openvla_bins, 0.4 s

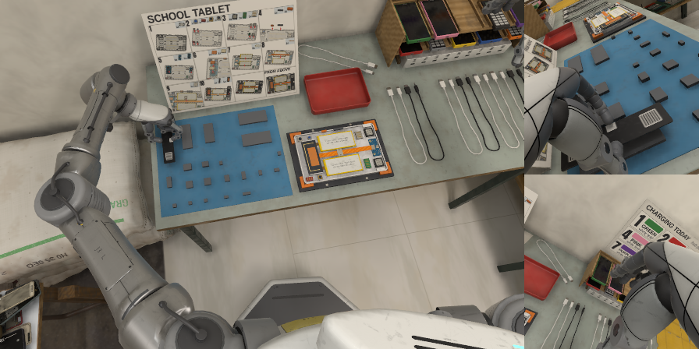R 435 -255 618, 1 36 93, -6 -93 36, 104, tips 9 -10 133, 25 112 135, 7 113 135, -11 113 131. L -284 -103 1033, 9 56 82, -98 18 -2, 14, tips 16 -29 122, 18 -71 124, 7 -47 73, -11 -45 64. Base. Camera 956, -1 -36 -93

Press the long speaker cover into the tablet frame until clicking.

128 128 128 128 128 128 255 128 128 128 128 128 128 128 128 128 128 128 128 192 126 121 127 128 128 0 127 128 128 128 128 128 128 127 128 128 127 128 128 128 128
